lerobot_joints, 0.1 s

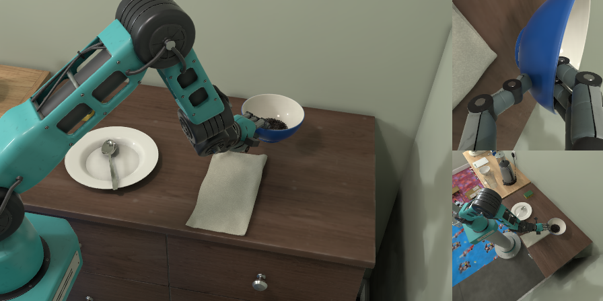R joints 50 49 117 -25 -37 -29, 483 -388 99, 74 -37 -56, 50 -25 83, 0, tips 0 -2 119, 19 14 122, 0 11 122, -19 16 122. Camera -541 -486 962, 74 12 -67, 19 -98 3
{"j1.pos": 50.4, "j2.pos": 48.7, "j3.pos": 117.4, "j4.pos": -24.9, "j5.pos": -36.7, "j6.pos": -29.4, "grip.pos": 0, "thumb_x.pos": 0.0, "thumb_y.pos": -2.5, "thumb_z.pos": 118.7, "index_x.pos": 19.3, "index_y.pos": 13.9, "index_z.pos": 122.1, "middle_x.pos": 0.0, "middle_y.pos": 11.2, "middle_z.pos": 122.3, "ring_x.pos": -19.3, "ring_y.pos": 16.1, "ring_z.pos": 122.1}

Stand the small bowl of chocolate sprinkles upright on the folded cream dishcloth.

{"j1.pos": 59.8, "j2.pos": 49.1, "j3.pos": 123.4, "j4.pos": -40.4, "j5.pos": -34.0, "j6.pos": -50.0, "grip.pos": 0, "thumb_x.pos": 0.0, "thumb_y.pos": 18.5, "thumb_z.pos": 105.7, "index_x.pos": 19.3, "index_y.pos": -1.9, "index_z.pos": 115.1, "middle_x.pos": 0.0, "middle_y.pos": -5.7, "middle_z.pos": 114.4, "ring_x.pos": -19.3, "ring_y.pos": 0.4, "ring_z.pos": 115.3}
